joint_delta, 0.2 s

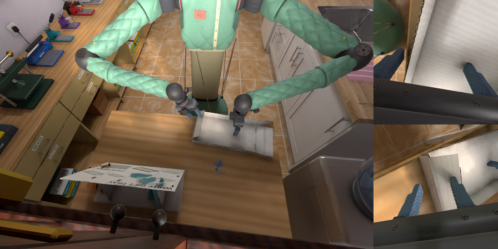R joints 69 47 -91 124 -109 54 -96, 592 -34 60, 6 50 -87, 11 86 50, 51. L joints 75 51 -99 120 74 -78 -19, 604 193 17, -5 0 -100, 100 0 -5, 109. Torso joints 723. Base. Camera 1145 20 868, -52 -10 -85, -11 99 -5

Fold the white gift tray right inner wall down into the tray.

R500498500499500501501500 L495494497483525496484501 T499 B500500500
